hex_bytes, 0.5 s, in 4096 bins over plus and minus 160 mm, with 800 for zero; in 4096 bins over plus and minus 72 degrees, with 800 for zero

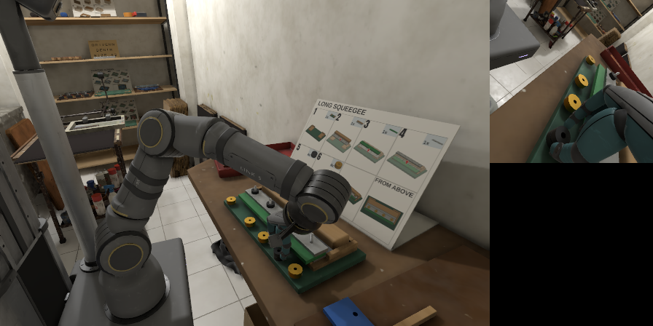R 53 390 426, -1 100 2, -38 -2 92, 13, tips 13 21 104, 13 56 106, 6 36 62. Base. Camera 1280, -2 40 91, 100 5 0

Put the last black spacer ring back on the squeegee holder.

800800800800800800FFF8018497F180E79B7E68008007EB800800800
